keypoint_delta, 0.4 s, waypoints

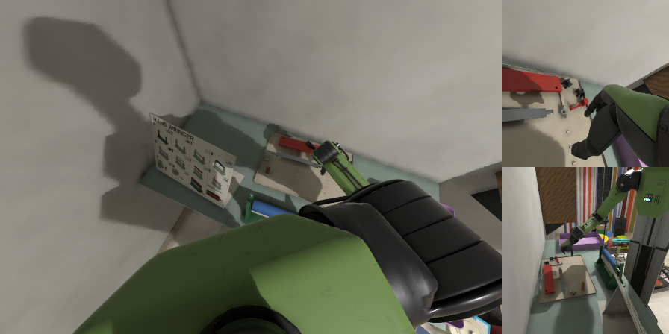R 351 675 316, 7 99 -14, 90 0 44, 35, tips 15 12 125, 15 81 126, 6 44 73, -10 40 64. Base. Camera 795, 0 90 44, 100 0 0

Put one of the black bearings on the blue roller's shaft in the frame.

R595516540492509541532492492t500490499i500510499m500501501r500500502 B500500500
